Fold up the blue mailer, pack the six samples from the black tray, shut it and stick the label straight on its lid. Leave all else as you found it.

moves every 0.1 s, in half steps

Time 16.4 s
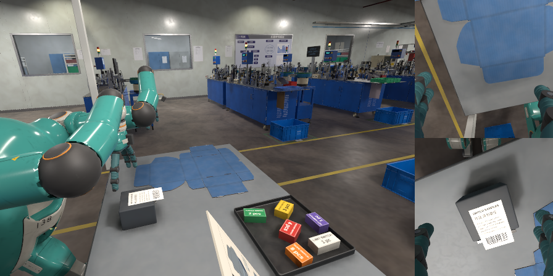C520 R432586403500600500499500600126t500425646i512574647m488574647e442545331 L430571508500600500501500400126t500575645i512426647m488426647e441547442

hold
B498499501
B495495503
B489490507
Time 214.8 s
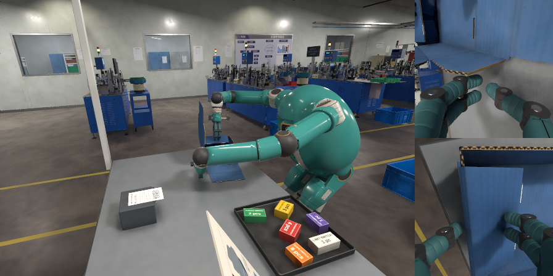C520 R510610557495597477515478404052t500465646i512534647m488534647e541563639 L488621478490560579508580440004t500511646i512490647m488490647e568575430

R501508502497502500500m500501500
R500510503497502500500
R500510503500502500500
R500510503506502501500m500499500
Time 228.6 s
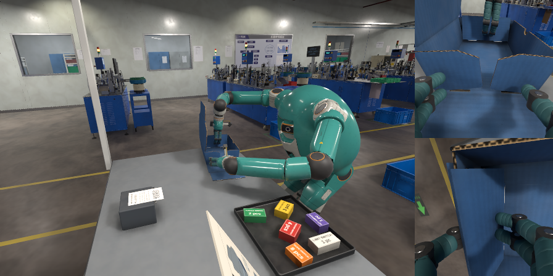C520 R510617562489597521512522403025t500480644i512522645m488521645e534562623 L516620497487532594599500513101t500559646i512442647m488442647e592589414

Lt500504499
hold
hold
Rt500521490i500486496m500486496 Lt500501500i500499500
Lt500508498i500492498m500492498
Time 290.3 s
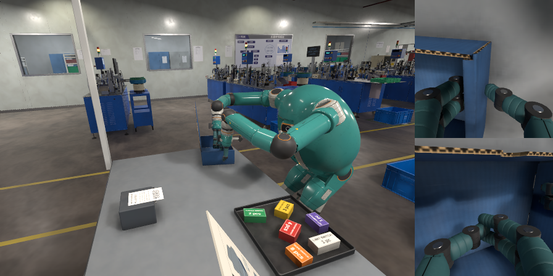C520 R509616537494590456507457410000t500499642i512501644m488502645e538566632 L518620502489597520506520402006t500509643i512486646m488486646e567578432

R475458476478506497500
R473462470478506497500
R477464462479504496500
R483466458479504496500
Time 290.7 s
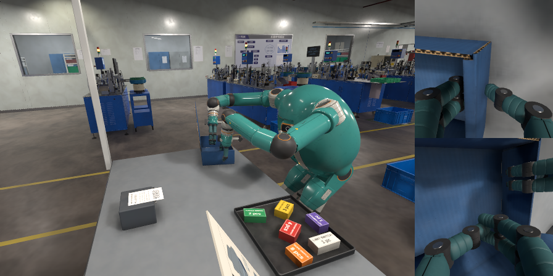C520 R504607529495582443502443418000t500499642i512501644m488502645e538567631 L518620502490598520506520402006t500509643i512486646m488486646e567578432

R487470452480506497500
R489478448482506496500e489504476
R489486446483506498500
R489494446483504498500
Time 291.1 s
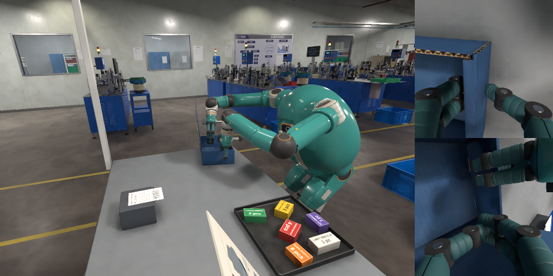C520 R502602518494574433498433426000t500499642i512501644m488502645e535568626 L518620502490598520506520402006t500509643i512486646m488486646e567578432

R492500446486504498500
R493502443489504498500
R497502442490502497500
R498504447492502499500
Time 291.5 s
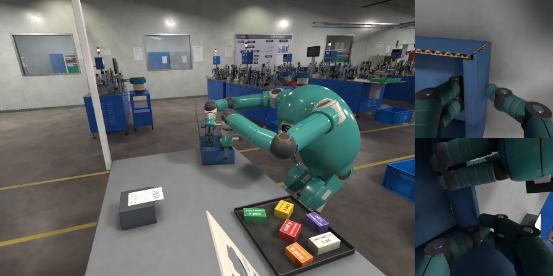C520 R500603505495568427495427432000t500499642i512501644m488502645e533572617 L518620502490598520506520402006t500509643i512486646m488486646e567578432

R500508460494502499500
R501512474
R500510487
hold
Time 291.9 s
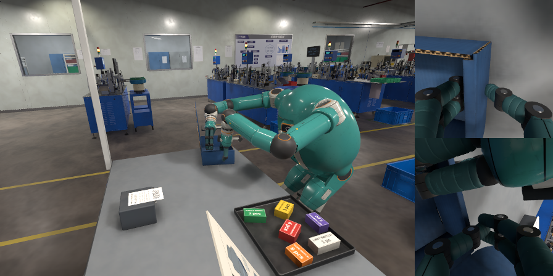C520 R500604501494567426494426433000t500499642i512501644m488502645e532574613 L518620502490598520506520402006t500509643i512486646m488486646e567578432

hold
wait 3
R500502500
R500506500
R500508500
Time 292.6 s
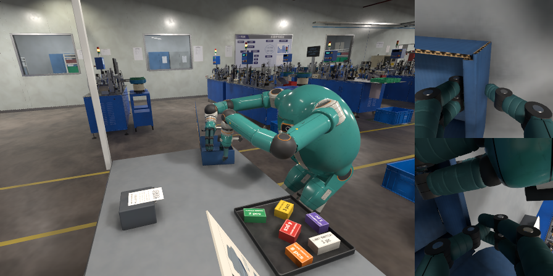C520 R501605501494567426494426433000t500499642i512501644m488502645e532575613 L518620502490598520506520402006t500509643i512486646m488486646e567578432

R500508500
R500506500
R500506500
R500506500
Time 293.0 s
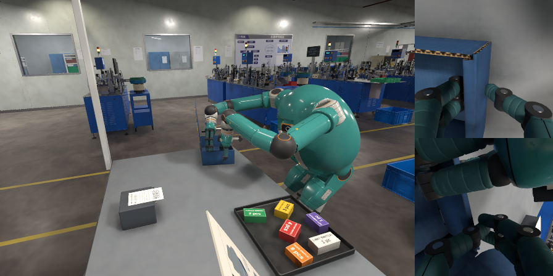C520 R501607501494567426494426433000t500499642i512501644m488502645e532576613 L518620502490598520506520402006t500509643i512486646m488486646e567578432

R500508500
R500508500
R500510500 Lt500496499i500502500m500505499
R500512500
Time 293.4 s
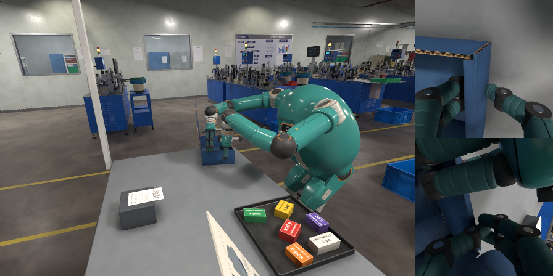C520 R501607501494567426494426434000t500500642i512501644m488502645e532576613 L518620502489598519506520402006t500509643i512486646m488486647e567578432

R500514500
R500516500
R500518500
R499520498
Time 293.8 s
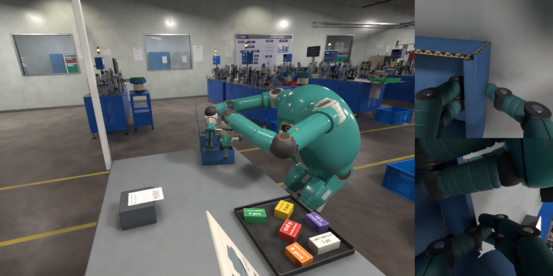C520 R501608501494567426495425434000t500502641i512501644m488502645e533576613 L518620502489598519506520402006t500509643i512486647m488486647e567578432

R499522498
R500524500i500485492
R498526501
R498528501
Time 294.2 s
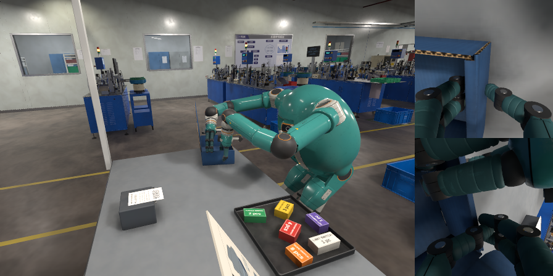C520 R501608501494566425495425434000t500504640i512501644m488502645e533577613 L518620502489598519506520402006t500509643i512486647m488486647e568578432

R500530500t500512492m500484492
hold
hold
hold
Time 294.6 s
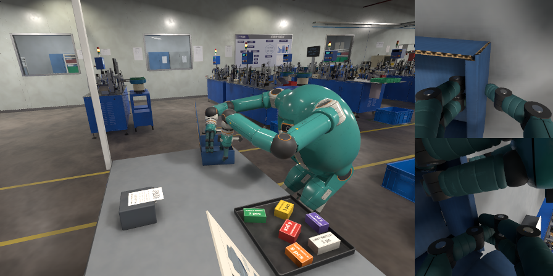C520 R501608501493566425495425434000t500505640i512501644m488502645e533577613 L518620502489598519506520402006t500509643i512486647m488486647e568578432

R500518500e499498498 Lt500494497i500504499m500507497
R500506500 Lt500487493i500510496m500513494
R499496498 Lt500481488i500516493m500519491
R499486498 Lt500481489
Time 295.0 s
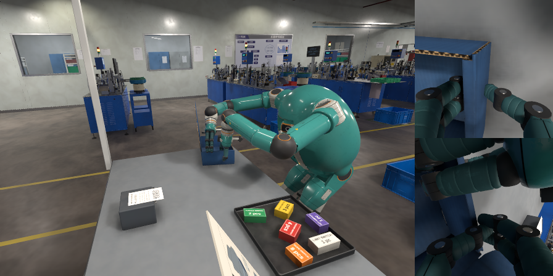C520 R501608501494567426494426433000t500503641i512500644m488501644e532576613 L518620502490598520506520402003t500507642i512487646m488487646e567578432

R499478498t500513491 L500498500i500516493m500520491
R500474500t500512492i500488494m500487493
R500484500t500514491i500487493m500486492
hold
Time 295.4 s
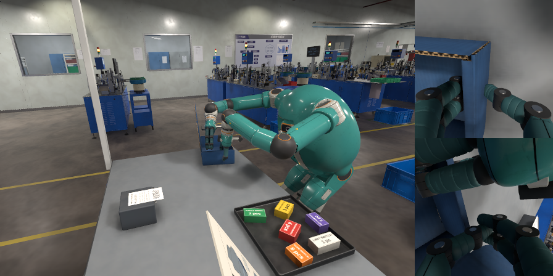C520 R500603501494567426494426433000t500502641i512500644m488500644e532574613 L518620502490598520506520402003t500507642i512487646m488487646e567578432

hold
hold
R502492506
R508482514
R514472525
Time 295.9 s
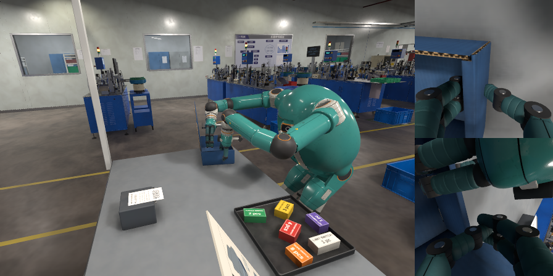C520 R502601503494567426494426433000t500502641i512500644m488500644e532573614 L518620502490598520506520402003t500507642i512487646m488487646e567578432

R517468532
R517470537
R521476539
R524480542 L504500492
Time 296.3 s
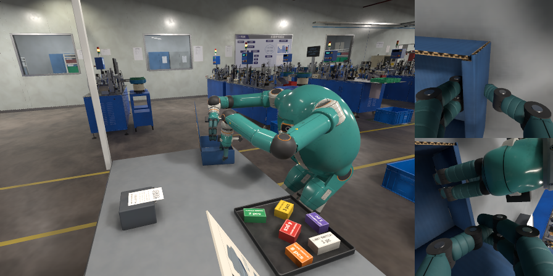C520 R506594511494567426494426433000t500502641i512500644m488500644e534569622 L518620502490597520506520402003t500507642i512487646m488487646e567578432

R525484544 L508500481500498500500
R526486545e519482548 L516500468500496500500
R529486546 L521500457500494500500
R529488546 L523500453500494500500
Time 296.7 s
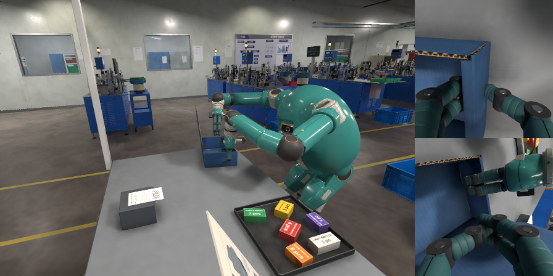C520 R512591521494567426494426433000t500502641i512500644m488500644e538566633 L522620495489597519509520402003t500507642i512487646m488487646e572578426

R525488544500498500500 L521500452500494500500
R524488542500492500500 L521500452
R523488538500486500500 L521500452499496498500
R522490536500482500500 L520500453500494500500
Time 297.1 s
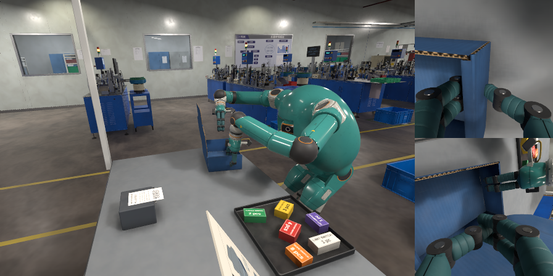C520 R517589530499567426499426433000t500502641i512500644m488500644e543564641 L526619484488598519512520403003t500507642i512487646m488487646e580576418

R518492534500482500500 L520502453500494500500
R513494528500484500500 L521500452500494500500e541482467
R510496517500488500500 L521500452500494500500e542478469
L521500452500494497500
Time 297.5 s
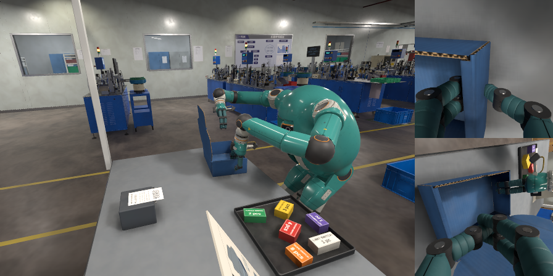C520 R520587535506567426506426434000t500502641i512500644m488500644e546565645 L531620474487597518517520403003t500507642i512487646m488487646e589573411

R501500502 L521500452
L521500452500496500500
L520500453500494500500
L523500453500494500500
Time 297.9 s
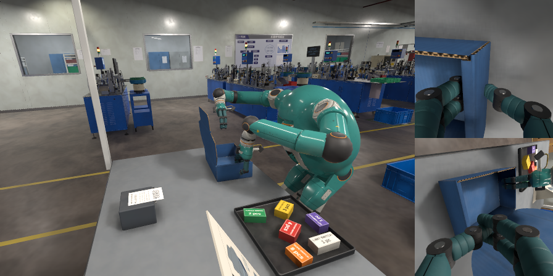C520 R520588535506567426506426434000t500502641i512500644m488500644e546564645 L535620464487597518520521404003t500507642i512487646m488487646e599569405

L523500453500494500500
L521500452500494500500
L521500452500494500500
L523500453500496500500
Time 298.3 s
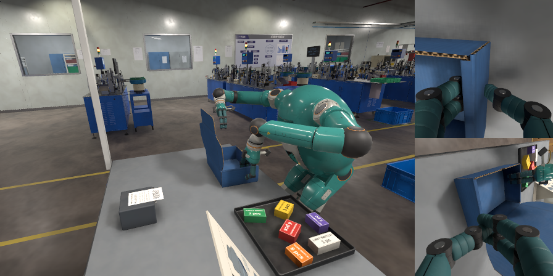C520 R520588535506567426506426434000t500502641i512500644m488500644e546564645 L540620453486597518524521405003t500507642i512487646m488487646e609563401

L523500453500496500500
L523500453500494500500
L521500454500494500500
L515498464500496500500
